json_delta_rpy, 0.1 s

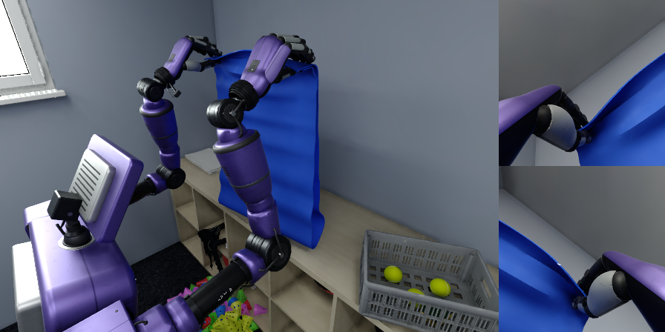R 851 -202 1656, 99 0 -14, 14 0 99, 5, tips 27 61 219, 38 93 220, 7 91 220, -22 88 213, -48 92 191. L 850 288 1657, 99 0 -15, -15 -1 -99, 4, tips 26 -62 219, 38 -91 221, 7 -93 221, -22 -88 213, -48 -91 192. Camera 105 -878 1757, 55 71 -43, 77 -63 -4

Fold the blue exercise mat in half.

{"right": {"grip": 0.00}, "left": {"grip": 0.00}}
